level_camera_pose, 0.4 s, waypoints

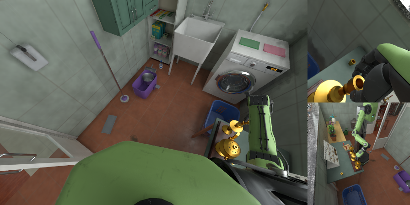R 608 630 207, -1 99 -12, 98 -1 -22, 23, tips 14 28 124, 25 66 125, 6 66 125, -10 40 63. Base. Camera 932, 0 88 48, 100 0 0
R652657302499599488598499478023t500500500i500500500m500500500r500500500 B500500500

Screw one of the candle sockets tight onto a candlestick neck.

R652657301500600503566502424008t507540481i496478491m499480491r500500496
